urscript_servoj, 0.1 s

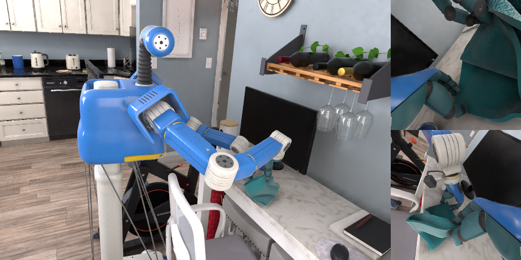R joints 33 65 -29 98 89 -70 -32, 554 -285 1040, -5 -7 -100, 51 85 -9, 2, tips 14 36 125, 20 52 126, 4 53 126. L joints 52 1 -55 70 11 -73 58, 591 -160 934, 3 -1 -100, -98 19 -3, 33, tips 15 -23 124, 21 -70 125, 4 -71 125. Torso joints 730. Base. Camera -120 -1244 1654, 30 89 -35, 95 -30 6
servoj([0.5822, 1.1423, -0.5004, 1.7110, 1.5546, -1.2167, -0.5583]) # right
rq_move(251) # right
set_thumb([0.014, 0.036, 0.125]) # right
set_index([0.020, 0.052, 0.126]) # right
set_middle([0.004, 0.053, 0.126]) # right
servoj([0.9041, 0.0088, -0.9681, 1.2281, 0.1888, -1.2740, 1.0155]) # left
rq_move(168) # left
set_thumb([0.015, -0.023, 0.124]) # left
set_index([0.021, -0.070, 0.125]) # left
set_middle([0.004, -0.071, 0.125]) # left
set_torso([0.730])
set_base([0.000, 0.000, 0.0000])

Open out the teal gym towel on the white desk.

rq_move(255) # right
set_thumb([0.019, 0.070, 0.110]) # right
set_index([0.019, 0.030, 0.116]) # right
set_middle([0.005, 0.041, 0.120]) # right
servoj([0.9031, 0.0097, -0.9685, 1.2296, 0.1880, -1.2737, 1.0158]) # left
rq_move(169) # left
